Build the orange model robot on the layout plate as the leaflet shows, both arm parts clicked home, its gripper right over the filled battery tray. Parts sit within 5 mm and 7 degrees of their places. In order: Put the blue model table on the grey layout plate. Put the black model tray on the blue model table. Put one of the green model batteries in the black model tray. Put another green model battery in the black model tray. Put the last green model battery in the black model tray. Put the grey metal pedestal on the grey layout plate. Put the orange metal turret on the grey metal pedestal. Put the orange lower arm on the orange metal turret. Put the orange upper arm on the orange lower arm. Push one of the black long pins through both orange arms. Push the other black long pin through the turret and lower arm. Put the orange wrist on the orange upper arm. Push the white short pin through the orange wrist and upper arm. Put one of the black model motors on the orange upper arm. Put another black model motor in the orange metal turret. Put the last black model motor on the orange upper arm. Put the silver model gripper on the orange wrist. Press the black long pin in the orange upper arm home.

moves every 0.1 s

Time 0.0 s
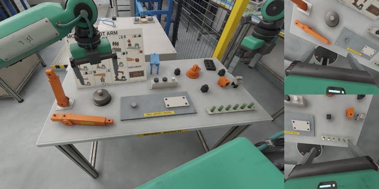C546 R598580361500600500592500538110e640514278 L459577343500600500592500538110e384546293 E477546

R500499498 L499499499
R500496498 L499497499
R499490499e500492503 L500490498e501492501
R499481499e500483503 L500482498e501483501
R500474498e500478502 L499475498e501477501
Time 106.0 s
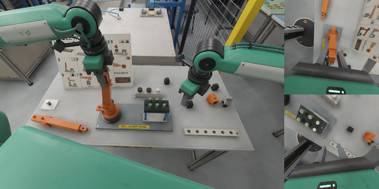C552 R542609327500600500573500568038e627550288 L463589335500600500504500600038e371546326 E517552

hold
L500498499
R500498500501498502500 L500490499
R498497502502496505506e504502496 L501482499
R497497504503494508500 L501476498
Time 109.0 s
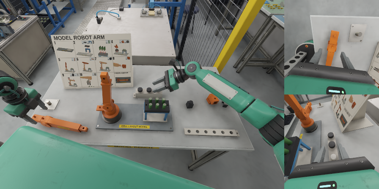C552 R512635368418558503504501600044e610600289 L382634324500600500519500598064e339555244 E517552

L501502498
R501499499500500500500
hold
L501499499
hold
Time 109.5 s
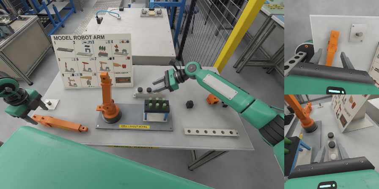C552 R512635368418557503504500600044e610600289 L382634324500600500519500598064e339555244 E517552

hold
R494503499 L501507499
R489507499 L501516500500501500500
R487508499 L501522501
R489506499 L501523500e499502513
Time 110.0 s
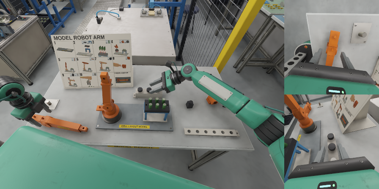C552 R508638368418557503504500600044e607601290 L382642324500600500520500598064e339554247 E517552

R493504499e494501503 L502523499e500503512
R496502499e496499502 L502521498
R498499499 L501517499
L500514499
L500508499
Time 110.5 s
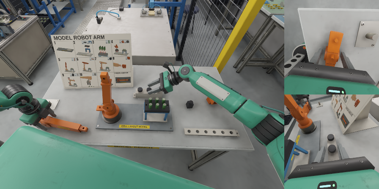C552 R506639368418557503504500600044e605602291 L382652324500600500520500598064e339555253 E517552

L500504499
L501501499
L501500499
hold
R501499499500500500460 L500499499500500500460
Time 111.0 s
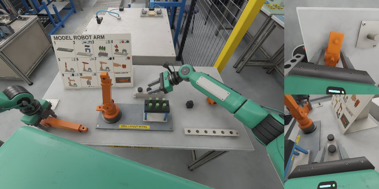C552 R506639368418557503504500600044e605602291 L382653324500600500520500598060e339555254 E517552

R501499499500500500460 L500499499500500500460
R500499499500500500462 L500498499500500500460
L501498499501500500490
L501499499501500500490
L501499499500500500490
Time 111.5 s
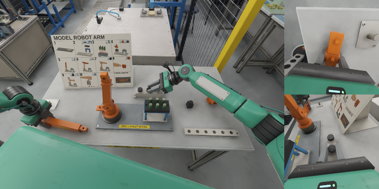C552 R506639368418557503504500600025e605602291 L382653324500600500520500598040e339555253 E517552

hold
hold
hold
hold
L502491499
L506483498
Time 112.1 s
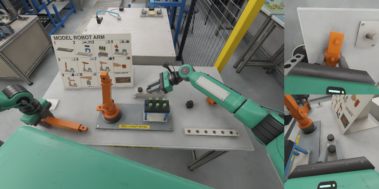C552 R506639368418557503504500600025e605602291 L383651324500600500520500598040e339555253 E517552

L514474498499500501500
L522467499e500503503
L529461500498499500500e500504509
L534458500498499500500e500504515
L536458499498500501500e501505522
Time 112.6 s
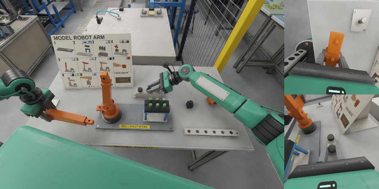C552 R506639368418557503504500600025e605602291 L396633324498600498519503598040e339556255 E517552

L536458498498500500500
L535457498498499500500
L534457497498499500500
L534456497497500499500
L535455497497500498500
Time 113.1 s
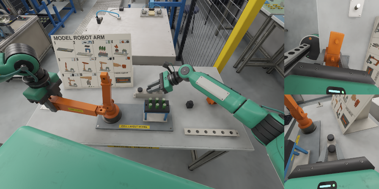C552 R506639368418557503504500600025e605602291 L414610323498600494519506598040e340557269 E517552

L535454497497499498500
L533453497497499498500
L532454498498499497500
L532455499498499497500
L534457501499498497500
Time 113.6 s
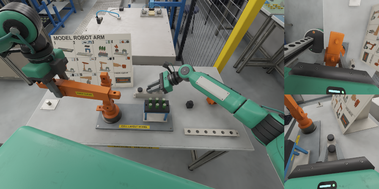C552 R506639368418557503504500600025e605602291 L432586323502599490517509598040e346552290 E517552

L536459504500497498500e521480543
L540466508501496499500
L543472512503495500500
L545481516504495501500
L543488518505495502500
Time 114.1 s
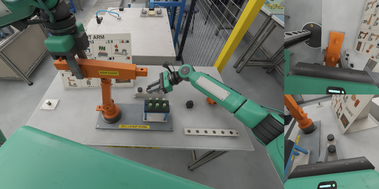C552 R506639368418557503504500600025e605602291 L453571329502600495509505599040e361540314 E517552

L537494516505496502500
L529498513505497502500
L517503507503498501500
L508507503502498500500e507499506
L503507500e502501502
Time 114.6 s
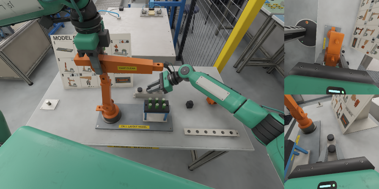C552 R506639368418557503504500600025e605602291 L464573335499600500504500600040e373536326 E517552

L501503499e501501501
L501501499e500501500
hold
L501499498
hold
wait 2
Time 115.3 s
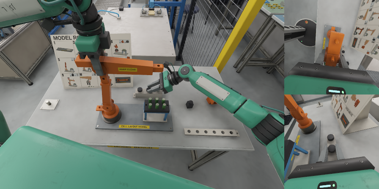C552 R506639368418557503504500600025e605602291 L464574335499600501504499600040e373536326 E517552

L501503499
L501508499499501499500
L501509499
L501508498
L501505498
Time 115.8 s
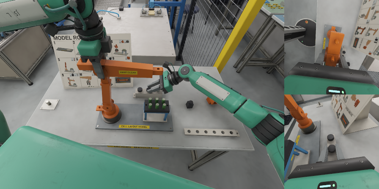C552 R506639368418557503504500600025e605602291 L464578335500600500505500600040e373538326 E517552

L501503498
hold
L500500498
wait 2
L501498499
hold
L501499499
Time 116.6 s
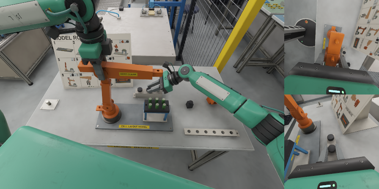C552 R506639368418557503504500600025e605602291 L464579335500600500505500600040e373538326 E517552

L500504498
L500510498
L501513498
L501513499
L501511498
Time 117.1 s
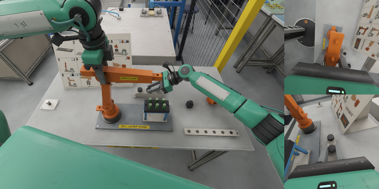C552 R506639368418557503504500600025e605602291 L464585335500600500505500600040e372541326 E517552

L501508498
L501506498
L500506498
L500507498
L500508498
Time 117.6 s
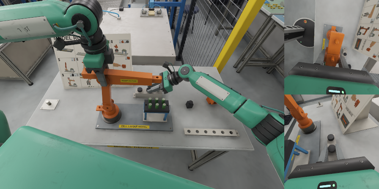C552 R506639368418557503504500600025e605602291 L464587335500600500505500600040e372542327 E517552

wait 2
L500504498
L500500498
L500495498
L500492498e501495500
R501499498 L500490498e502493500
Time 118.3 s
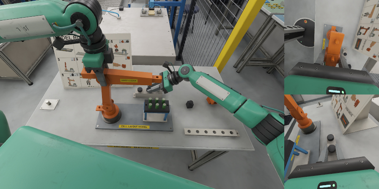C552 R506639368418557503504501600025e605601290 L464586334501600500505500600040e372541326 E517552

L501490498
L501492498
hold
hold
hold
L501500498
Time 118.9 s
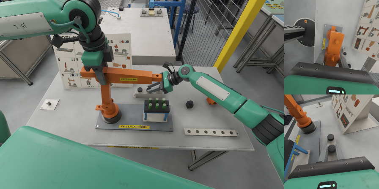C552 R506639368418557503504500600025e605602290 L464585334501600500505500600040e372540325 E517552

L501503498
L501504499
L500502499500500501518
L500501498
hold
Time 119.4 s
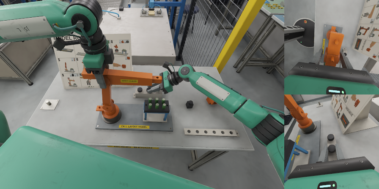C552 R506639368418557503504500600025e605602291 L464587335500600500505500600058e372541326 E517552

hold
R501498499 L501498499
R501489499 L501490499
R501478500501500500500 L500479499
R501467499502500500500 L500469498
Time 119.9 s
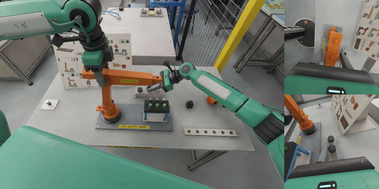C552 R506635368418557503504500600025e606600291 L464583335500600500505500600058e372540326 E517552

R501459498504500500500e509482505 L500464498
R502452497509499500500e513478503 L497463498501500500500
R502448494513497500500e515478501 L491465498502500501500
R500445490516497499500e516478499 L478467496503499501500
R499445486518497498500e516478498 L467471493503500501500
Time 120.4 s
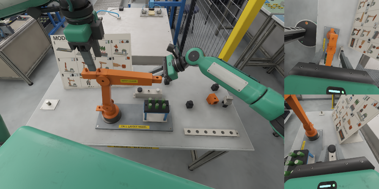C552 R506610366419557511501482598025e613589291 L459565334499600502504498600058e370534322 E517552

R497445482518497498500e515477498 L464478491501500500500
R495448479518496498500e514476498 L468484490499500500500
R494450477518496497500 L476490492498500500500
R492452474518496497500 L485494494497500500500
R489454471518496496500 L491496496
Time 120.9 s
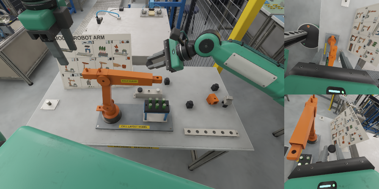C552 R503583356421555526493450587025e622576291 L444558331500600501504499600058e360537312 E517552

R486457467518496496500 L496497497
R483461463518496495500 L498498497
R480467460518495495500
R476474458518495494500e493474509
R473481458517495494500
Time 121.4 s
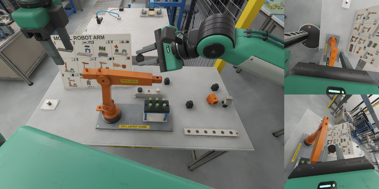C552 R493565337423552538481426565025e621562293 L442557330500600500504500600058e359538311 E517552

R470490458517495493500
R467500459517496493500 L501499499
R465512463516496493500
R465522468516496493500
R467530473516496493500
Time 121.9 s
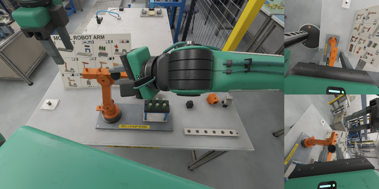C552 R475567317427549547466414538025e605557304 L442557330500600500504500600058e359538311 E517552

R470533478517497493500
R475531485517498493500
R481526491516498493500
R488518498514498493500
R494509502512498494500
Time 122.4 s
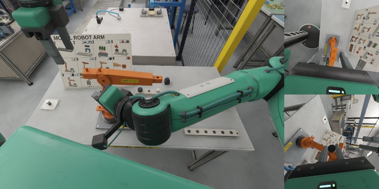C552 R463582311430543557454412510025e588563311 L443557330500600500504500600058e360537311 E517552

R498502505508499496500
R500499506505500498500
R500499505
R501499503
R501499501
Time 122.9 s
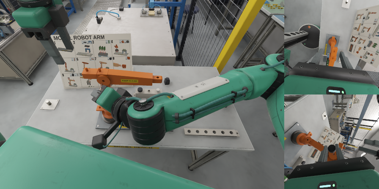C552 R462583314432541560450413502025e587561312 L443557330500600500504500600058e359537311 E517552

R501499500
hold
hold
hold
R502498503
R502498507501499500500
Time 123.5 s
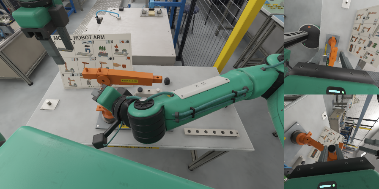C552 R462583315432541561450413502025e587561312 L443557330500600500504500600058e359537311 E517552

R502499508
R502499507
R501499506
R501499506
R501499504
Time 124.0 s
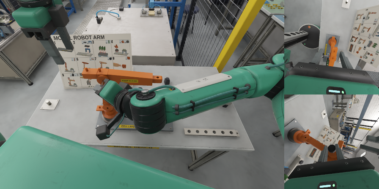C552 R463583320431541560450413501025e590560311 L443557330500600500504500600058e359537311 E517552

R501499501
hold
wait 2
R501499503
R501499508
R501499511
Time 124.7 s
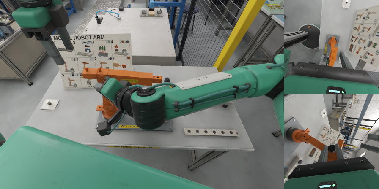C552 R463583322431541560450413501025e591560311 L443557330500600500504500600058e359537311 E517552

R501498510
R501498509
R501499508
R501499506
R500499503
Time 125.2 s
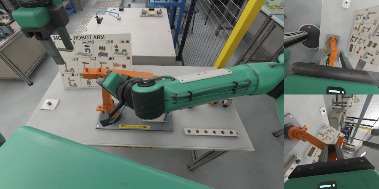C552 R463583327431541560450413501025e592559310 L443557330500600500504500600058e359537311 E517552

R500499501
hold
hold
R501499499500500500514
hold
hold
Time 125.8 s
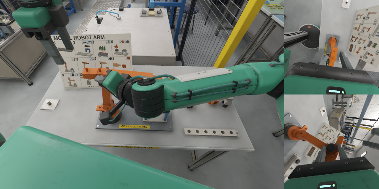C552 R463583328431541560450413502039e592559310 L443557330500600500504500600058e359538311 E517552

hold
R504497496
R510494490
R517489484497500501504
R524484482491500502500
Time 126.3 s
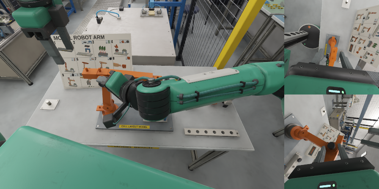C552 R467581324431542559450413503043e596558309 L443557330500600500504500600058e360537311 E517552

R530478486486500503500
R536471493483500504500
R537469503482500504500
R536472515482501505500
R532478527483502506500
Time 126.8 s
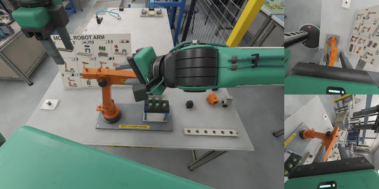C552 R484567324428552546457415529043e616545297 L443557330500600500504500600058e359538311 E517552

R529487537483502506500
R526498542483502506500
R524509544483502506500
R522519543483503506500
R518526540482503506500
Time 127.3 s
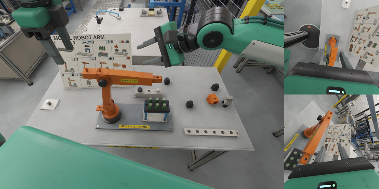C552 R498568346424556532468424557043e624550291 L442557330500600500504500600058e359538311 E517552

R515532536482502505500
R514537532483502504500e490533507
R513541528483502504500e488531507
R511545523482502504500e487532506
R510548518482502503500e485533506
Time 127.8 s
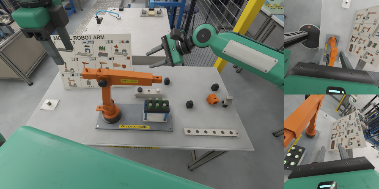C552 R505589363420558515476445580043e619567294 L442557330500600500504500600058e359538311 E517552

R508550513482501502500e484530506
R506551511482501501500e481527507
R504553509482501500500e478525508
R501552507482501499500
R497549504482501499500
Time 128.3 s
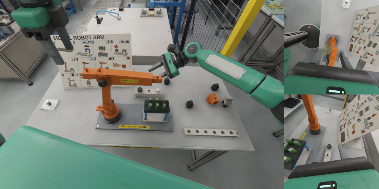C552 R507617370419558496478475594043e609582298 L442557330500600500504500600058e359538311 E517552

R492542500483500499500
R489533497486500498500e472513510
R488523496490500498500e478506508
R489514496493501499500
R491508497496501499500
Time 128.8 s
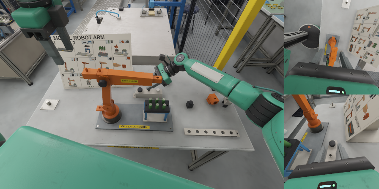C552 R502634369420557483478498597043e597589302 L442557330500600500504500600058e359538311 E517552

R495503498
R497501499
R499500499500500500500
hold
hold
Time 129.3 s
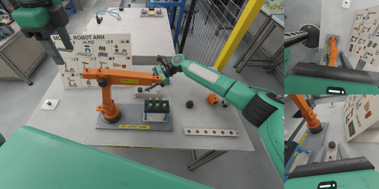C552 R500635369420557482478500598043e595589302 L443557330500600500504500600058e359537311 E517552

R494503497
R488508496
R486510496
R488508497
R492505497
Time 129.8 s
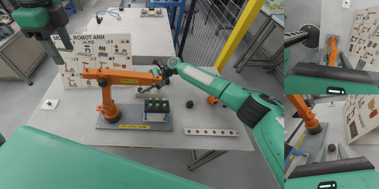C552 R494639368420557482478500598043e591592303 L442557330500600500504500600058e359538311 E517552

R496502497
hold
hold
R500499499500500500460
R500499499500500500460
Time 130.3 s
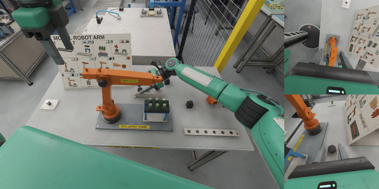C552 R493640368420557482478500598038e590592303 L443557330500600500504500600058e359537311 E517552

R501498499500500500462
hold
hold
hold
R501489499
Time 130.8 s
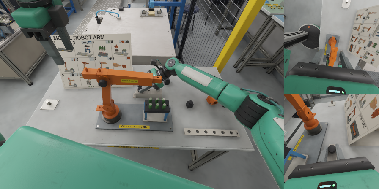C552 R493639368420557482478500598026e590592303 L443557330500600500504500600058e359537311 E517552

R501478499e503488504
R501470499501500500500e506484504
R502467499504500501500e510484502
R505464498509501502500
R510462495514502502500
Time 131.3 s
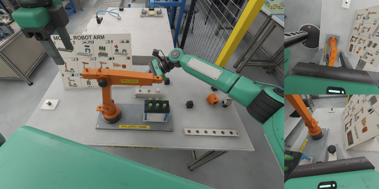C552 R494623368419558488479491597026e597585303 L443557330500600500504500600058e359538311 E517552

R518462488517502501500
R525464482519501501500e544483481
R530469474519501500500e548484474 L501499498500500500500
R531473467519500500500e548486469
R528477460519499499500
